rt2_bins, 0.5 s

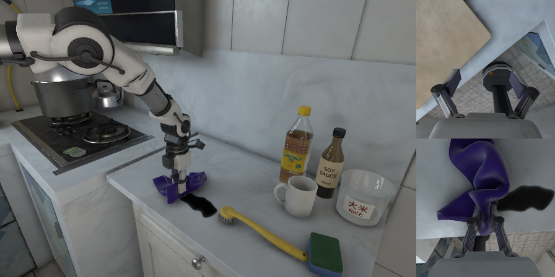R 374 -747 28, -1 0 -100, -74 -67 1, 15. L 679 248 188, 0 0 -100, 0 -100 0, 96. Camera -262 -792 497, 90 -7 -42, -7 -100 1

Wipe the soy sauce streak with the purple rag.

0 123 123 126 128 128 128 233 128 128 128 128 128 128 0
